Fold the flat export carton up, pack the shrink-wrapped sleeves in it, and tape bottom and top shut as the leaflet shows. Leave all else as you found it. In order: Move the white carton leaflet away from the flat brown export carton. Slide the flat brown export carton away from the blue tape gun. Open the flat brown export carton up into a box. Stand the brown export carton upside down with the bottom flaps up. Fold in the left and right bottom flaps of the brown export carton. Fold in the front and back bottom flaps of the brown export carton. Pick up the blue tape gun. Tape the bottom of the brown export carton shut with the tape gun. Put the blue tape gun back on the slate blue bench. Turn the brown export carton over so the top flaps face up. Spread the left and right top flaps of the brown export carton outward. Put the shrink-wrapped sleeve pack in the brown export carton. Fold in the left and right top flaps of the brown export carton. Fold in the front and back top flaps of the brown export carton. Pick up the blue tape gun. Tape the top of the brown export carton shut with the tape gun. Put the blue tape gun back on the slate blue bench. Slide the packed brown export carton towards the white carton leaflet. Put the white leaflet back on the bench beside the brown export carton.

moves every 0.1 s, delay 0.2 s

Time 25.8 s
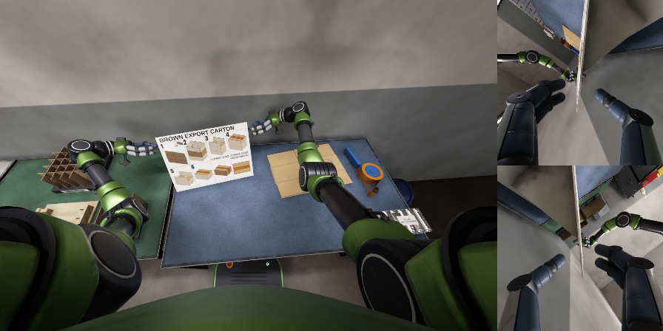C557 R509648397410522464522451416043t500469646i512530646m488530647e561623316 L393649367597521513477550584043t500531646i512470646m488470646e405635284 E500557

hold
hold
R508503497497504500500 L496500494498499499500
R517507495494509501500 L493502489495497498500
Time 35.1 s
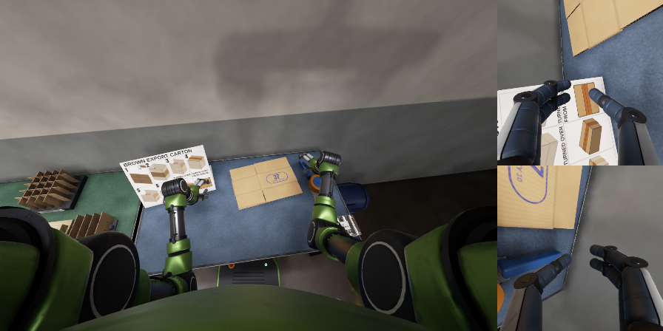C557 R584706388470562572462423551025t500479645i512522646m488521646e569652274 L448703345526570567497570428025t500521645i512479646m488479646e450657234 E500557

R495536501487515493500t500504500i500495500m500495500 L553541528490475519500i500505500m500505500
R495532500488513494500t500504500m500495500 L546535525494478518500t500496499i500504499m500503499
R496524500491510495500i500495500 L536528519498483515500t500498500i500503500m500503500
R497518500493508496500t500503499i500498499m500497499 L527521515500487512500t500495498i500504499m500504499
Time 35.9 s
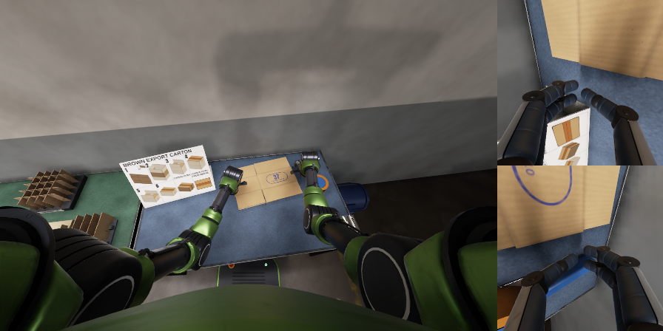C557 R582725389496579561470441575005t500489644i512513645m488510646e565647285 L473726360473580553512558419001t500508643i512490645m488490645e456655264 E500557

Rm500501500 L500500499
hold
hold
R498505498499500500500 L501504499i500499500
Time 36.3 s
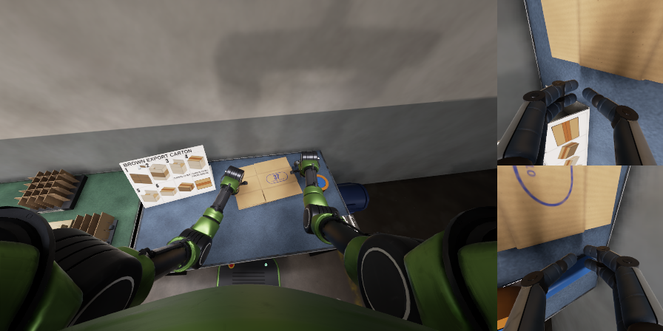C557 R582725389497580560470442576010t500486645i512513646m488513647e565647286 L474726360472580553512558419008t500513645i512488646m488488646e457655265 E500557

R496511496 L503509498
R495519496 L505518498
R496524496 L506524499
R497524497 L504525499
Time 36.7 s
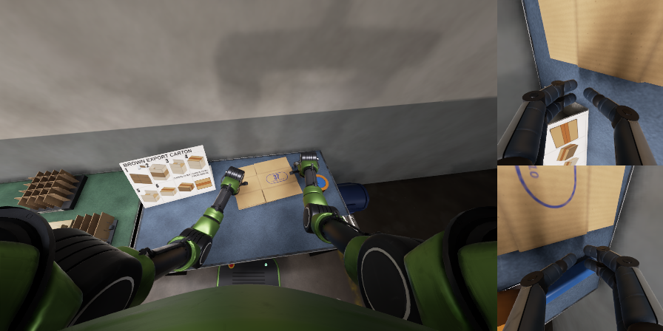C557 R581728388497580560470442576010t500486645i512514646m488513647e565647286 L474728360472580553512558419009t500514646i512487647m488487646e457655265 E500557

R497520498 L503521499
R495513498 L505513500
R492506497 L507506500
R491502492 L504501496
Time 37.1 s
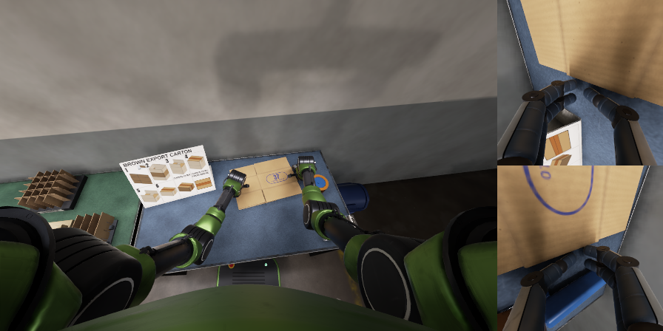C557 R580736388497580560470442576009t500487645i512514646m488513647e565645289 L476736360472580553512558419009t500513645i512487647m488487646e458654268 E500557

R490501487t500498501 L499500489
R488501479t500497502 L493500480t500503501
R485501470 L489500472t500504501
R480501460t500496502 L484500463
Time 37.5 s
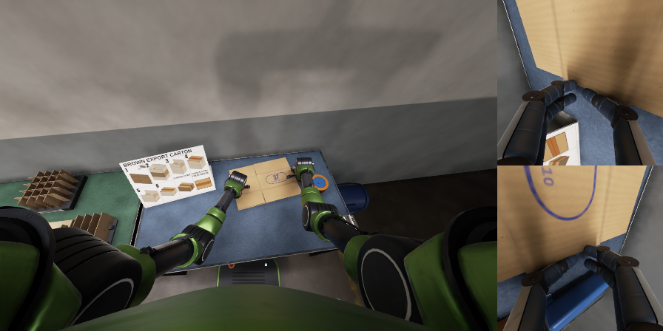C557 R578736385497580560470442576008t500488645i512514646m488513647e564647286 L476736358472580553512558419007t500512645i512487647m488487646e458654266 E500557

R477501452i500499500 L481500455t500505501
R476501448t500495501 L479500450
R476500448i500499500 L479499449t500505501
R478500453t500495501 L481499453t500505502
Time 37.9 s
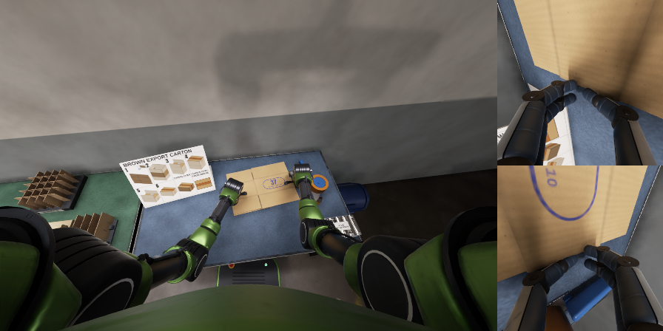C557 R573736375497580560470442576008t500488645i512514646m488513647e562652275 L472736347472580553512558419008t500512645i512487647m488487646e454656257 E500557

R481501459t500495501 L484499460t500505502
R485501467 L487500469t500505502
R489501474 L490500477
R496500484 L490499485
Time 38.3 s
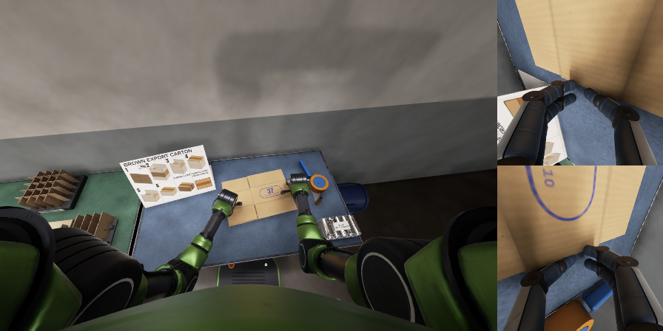C557 R567735361497580560470442576010t500486645i512513646m488513647e559656260 L466736334472580553512558419010t500514645i512487647m488487646e448658242 E500557

R503498492 L489497490
R508491498 L489490494
R510483501 L489483495
R509477502t500500501 L491478497t500499500
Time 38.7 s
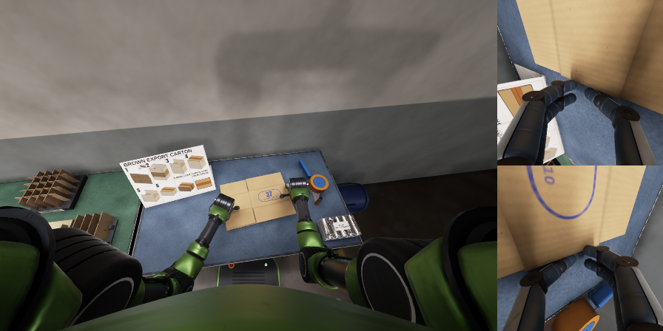C557 R566735357497580560470442576011t500485645i512513646m488513647e559657254 L463735329473580553512558419012t500516646i512487647m488487646e445657236 E500557

R507476502t500503500 L493477497t500497499
R504482501t500503499 L495483498
Lt500498499
hold
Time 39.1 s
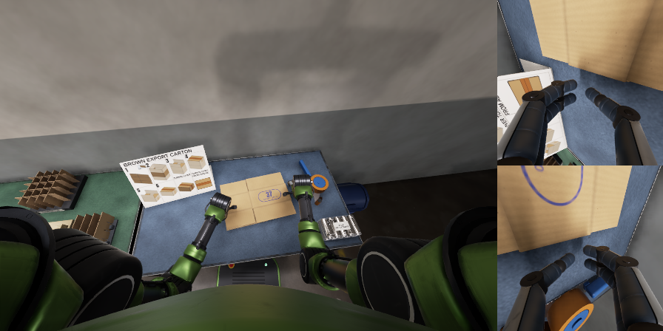C557 R569729357497580560470442576012t500484646i512513646m488513647e559657253 L460729328473580553512558419012t500516646i512487647m488487647e444657233 E500557

hold
R500499499
hold
R498499499500497500500 L498499500500503499500
R494499499499492501500 L494499500499508498500
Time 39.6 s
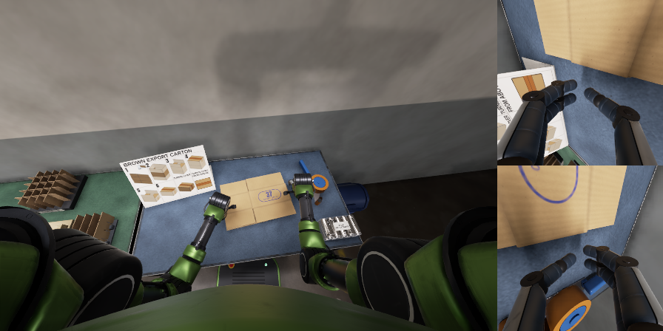C557 R569727357497580560470442576010t500486645i512513646m488513647e559657253 L459727328472580553512558419010t500515646i512487647m488487647e444657232 E500557

R489498500499485502500 L488499501499515497500m500499500
R483497502499478503500 L482499502498522496500
R477495503498470504500t500501500 L476499503498529494500
R471494504498463504500 L470499504498536493500
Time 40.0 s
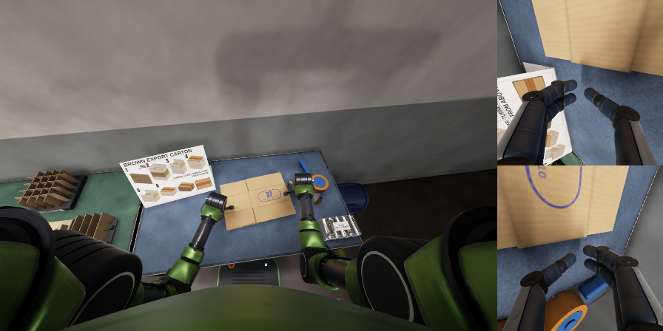C557 R567727357490581558463443573010t500486645i512513646m488513647e559657253 L457727328480581555505557418011t500515646i512487647m488487647e444657231 E500557

R467493505498458505500 L466498505498541493500i500499500m500499500
R464493506498455505500 L465498507499544493500
R463493507497454506500 L464499507499546494500t500501500i500499500
R464493507497454506500 L464499507500546495500
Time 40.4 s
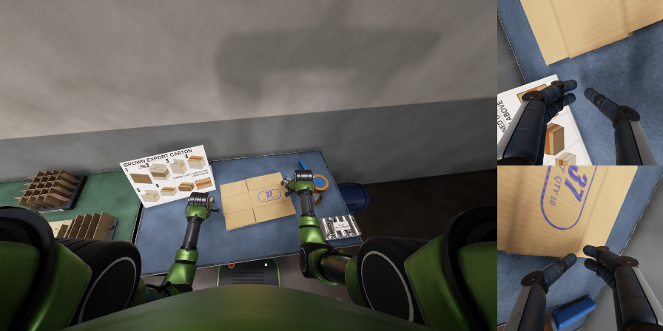C557 R556725359461581544437441551009t500486645i512513646m488513647e560657258 L447727331513583554473556421011t500515646i512487647m488486647e449657229 E500557

R464493507497454506500i500499500m500499500 L464499507500546496500i500499500
R463493506497454506500 L465499507501546497500
R465493506498456505500 L467499506501544498500
R467493505498460505500 L471499505501540499500
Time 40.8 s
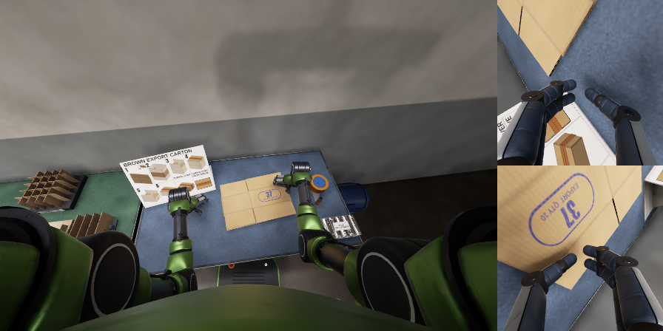C557 R545723361442579519424439521009t500487645i512513646m488513647e560655266 L438727333540581543445558440013t500516646i512486647m488486647e450657236 E500557

R473495504498467504500 L476498504501534499500
R479496503498474504500 L481498503501527500500
R486497501499482503500 L487498502500518500500
L493499500500510501500
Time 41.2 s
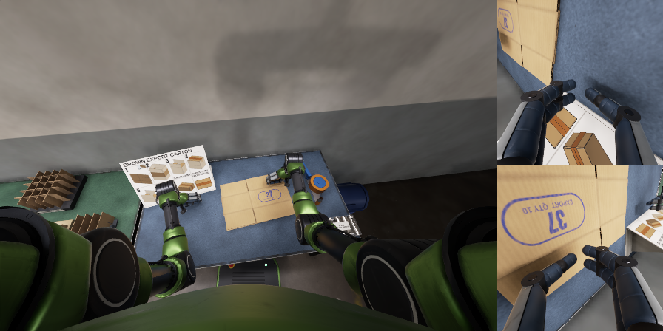C557 R534722362435576490425435490009t500487645i512512646m488512647e559650279 L429727334556580523426560470013t500516646i512485647m488486647e446658247 E500557

hold
hold
L500499499
hold
